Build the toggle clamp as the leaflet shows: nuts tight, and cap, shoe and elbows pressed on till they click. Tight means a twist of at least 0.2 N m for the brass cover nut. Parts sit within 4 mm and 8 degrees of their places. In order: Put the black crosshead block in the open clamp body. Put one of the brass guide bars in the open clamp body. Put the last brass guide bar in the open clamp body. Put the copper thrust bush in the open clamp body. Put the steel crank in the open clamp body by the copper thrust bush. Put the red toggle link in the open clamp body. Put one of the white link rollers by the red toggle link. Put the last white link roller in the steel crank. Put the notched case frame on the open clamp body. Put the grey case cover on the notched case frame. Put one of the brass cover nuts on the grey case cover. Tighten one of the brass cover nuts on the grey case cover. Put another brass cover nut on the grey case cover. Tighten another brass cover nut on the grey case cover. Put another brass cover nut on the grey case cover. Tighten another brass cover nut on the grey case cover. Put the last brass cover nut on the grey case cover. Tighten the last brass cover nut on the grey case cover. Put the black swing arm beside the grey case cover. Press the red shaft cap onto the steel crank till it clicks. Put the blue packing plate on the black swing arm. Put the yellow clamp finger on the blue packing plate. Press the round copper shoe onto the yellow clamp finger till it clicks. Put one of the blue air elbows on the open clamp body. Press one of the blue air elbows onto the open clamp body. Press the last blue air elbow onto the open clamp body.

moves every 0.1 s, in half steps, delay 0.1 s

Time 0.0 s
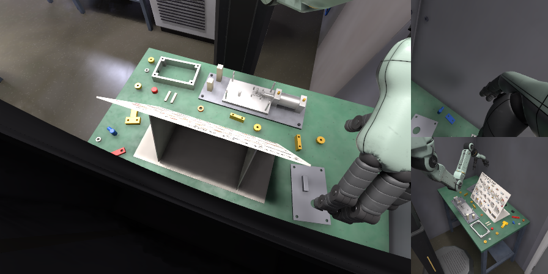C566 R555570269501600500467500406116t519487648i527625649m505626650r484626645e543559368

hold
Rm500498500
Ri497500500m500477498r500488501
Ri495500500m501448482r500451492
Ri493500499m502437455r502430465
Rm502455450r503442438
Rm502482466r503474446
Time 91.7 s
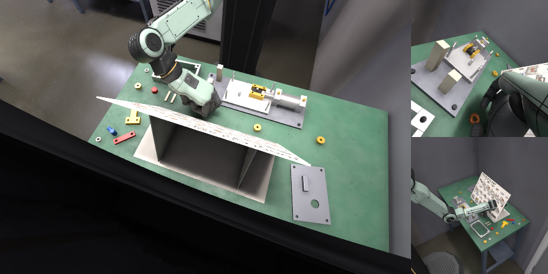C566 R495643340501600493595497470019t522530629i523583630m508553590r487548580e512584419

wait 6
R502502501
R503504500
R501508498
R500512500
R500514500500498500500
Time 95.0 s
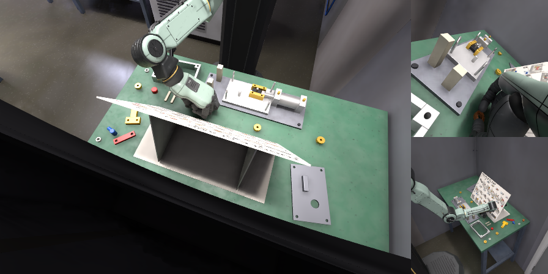C566 R495647340501600493595497470006t523537628i524572630m508552586r487549575e512584419

R500490500i501495499m500500496r500501497
R500488500
R500488500m500500496r500501497
R500488500
R500488500i500495497m500501497r500501497
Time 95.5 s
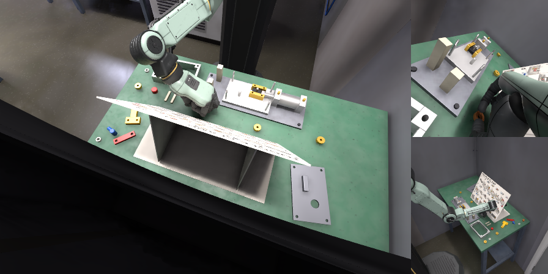C566 R495644340501600493595497470006t523537628i525571631m508552579r487550570e512584419

hold
hold
R500500500m500501499r500501499
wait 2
R500494500
R502484501
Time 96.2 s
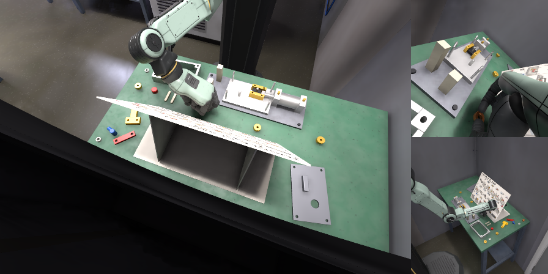C566 R495643340501600493595497470007t523537629i524571631m508554576r486552567e512584419

R500472503
R500462503
R503458502
R505458504
R512462507500504500500
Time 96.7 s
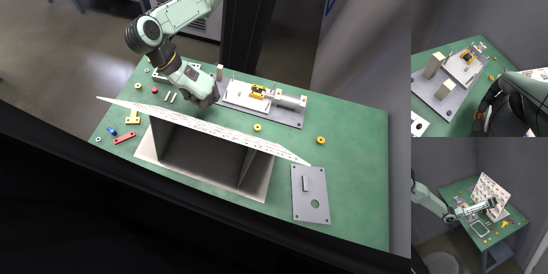C566 R495635341501600493595497470007t523537629i524571631m508554576r486552567e513585419

R524468508500510500500
R539480511502518501500
R551490515500522500500
R558496519499526502500
R561498518499528502500
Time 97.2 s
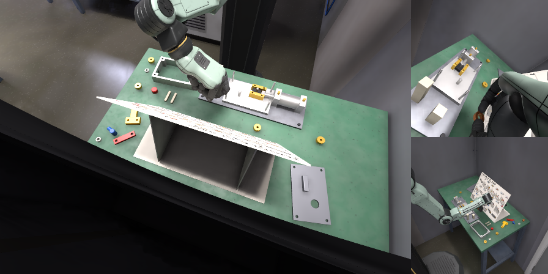C566 R504627343499600493591498459007t523537629i524571631m508554576r486552567e519589426

R564498518497526500500
R561500518497526500500
R557502517499524502500
R552506517500520500500
R544512515498514499500
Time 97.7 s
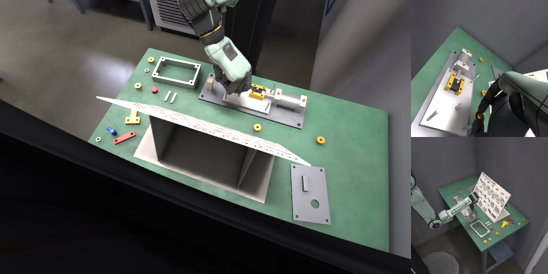C566 R521627348495600492578499437007t523537629i524571631m508554576r486552567e531594442

R532516511498508499500
R518520509500504500500
R509520504
R504522501
R500520500
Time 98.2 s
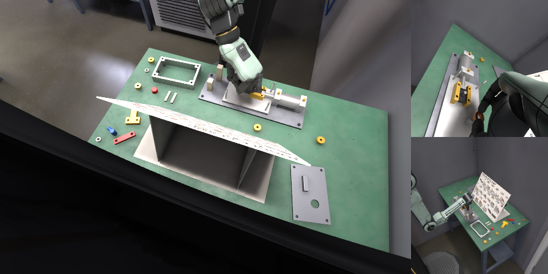C566 R529631351494600492572499431007t523537629i524571631m508554576r486552567e536596450

R500514500
R500506500
R500502500
hold
hold
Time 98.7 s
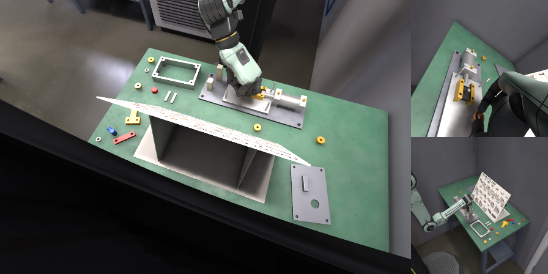C566 R529635351494600492573499431007t523537629i524571631m508554576r486552567e536596451

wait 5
R500504500500492500500
R501506498500486500500
R501504498500490500500
hold
R500500500
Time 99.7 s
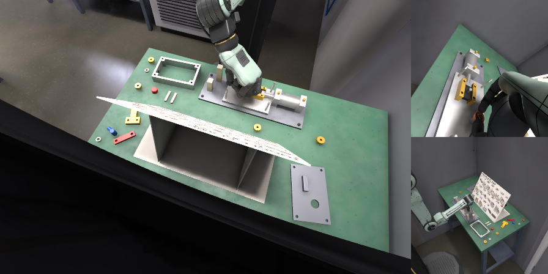C566 R529636351495600492577499436007t523537629i524571631m508554576r486552567e535595449

hold
hold
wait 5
R502502501
hold
hold
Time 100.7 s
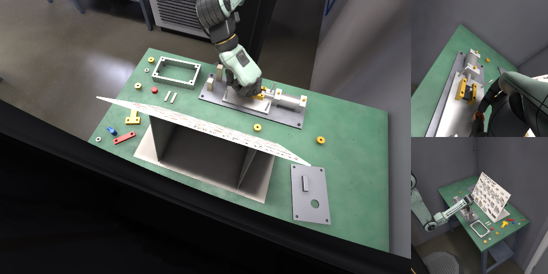C566 R529636351495600492577499436007t523537629i524571631m508554576r486552567e535595449

Rt499504499i501495497
hold
hold
R500502500
R500506500
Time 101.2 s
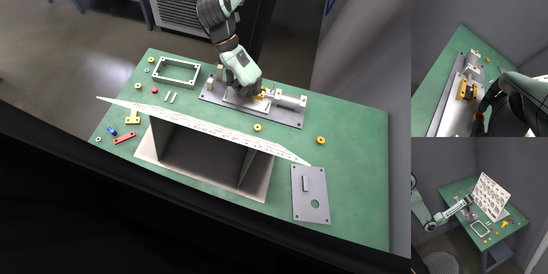C566 R529636351495600492577499436007t522537629i524571631m508554576r486552567e535595449

R500508500
R500506500
hold
hold
R500500500
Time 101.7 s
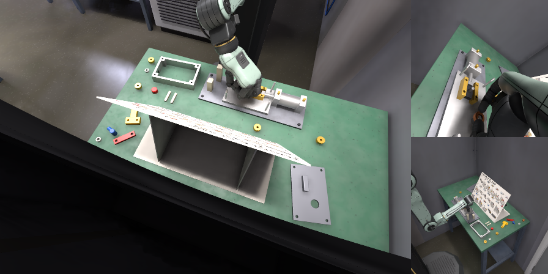C566 R529637351495600492577499436007t522537629i524571631m508554576r486552567e535595449

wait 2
R500504500
R500510500
R500512500
R500510500
R500510500
R500510500
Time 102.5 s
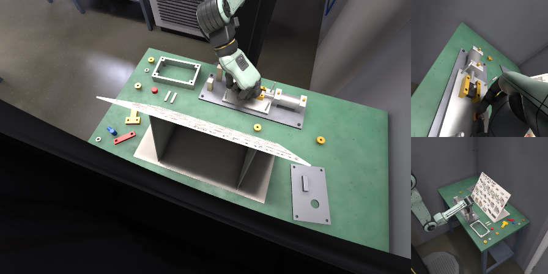C566 R529640351495600492577499436007t522537629i524571631m508554576r486552567e536596450

hold
hold
hold
R500502500
Rt500503499i501496498
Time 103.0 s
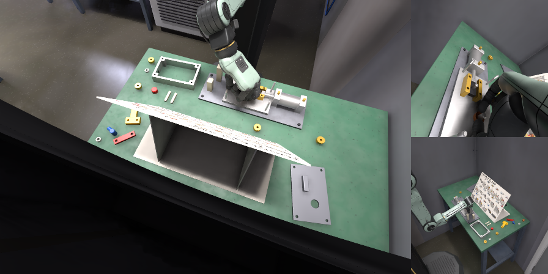C566 R529641351495600492577499436007t522537629i524571631m508554576r486552567e536596450

Rt500501499i500499499
Rt500499500i500501500
hold
Rt500499500i500501500
Rt500498500i500501500
Rt500496500i499503500
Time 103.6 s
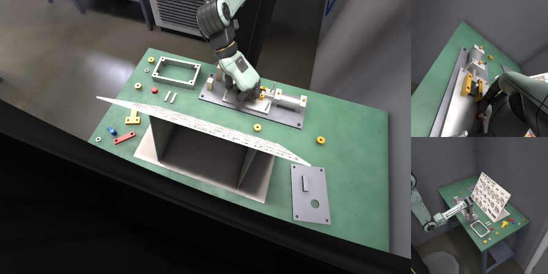C566 R529641351495600492577499436009t522536629i524572631m508554576r486552567e536596450

Rt500495500i499507500m500499504r500499503
Rt500498500m500499507r500499506
Rt500501500m500500507r500499506
Rm500500507r500499507
Rm500500506r500499506
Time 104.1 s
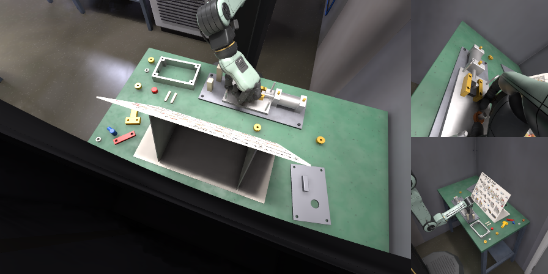C566 R529641351495600492577499436016t522531629i523579631m508553582r487550573e536596450

Rm500499505r500498505
Rm500500503
hold
R500496500
R500490500
R500482500
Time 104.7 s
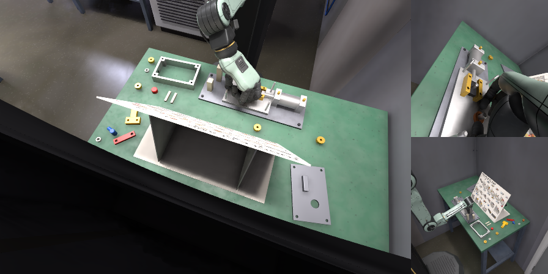C566 R529641351495600492577499436015t522533629i523580631m508553589r487548579e536596450

R500474500
R498468499
R500464497
R498460496
R498456493
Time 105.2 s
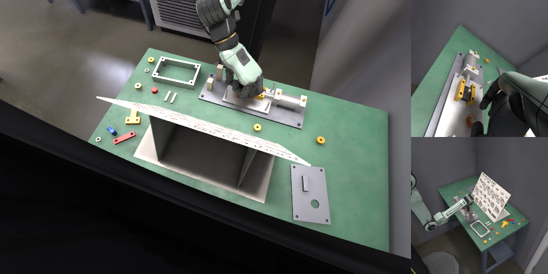C566 R529633351495600492577499436015t522533629i523580631m508553589r487548579e535595448

R498456493
R499460494
R499470494
R500482497
hold
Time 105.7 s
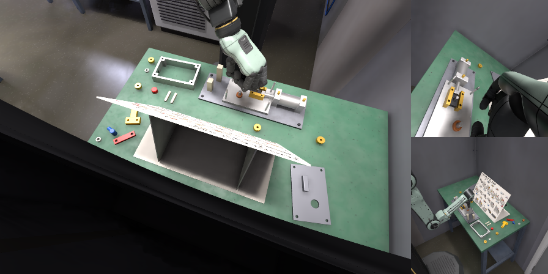C566 R528623349495600492577499436015t522533629i523580631m508553589r487548579e533595444

hold
hold
R489500502500502500500
R476500505500504500500
R458500509500506500500
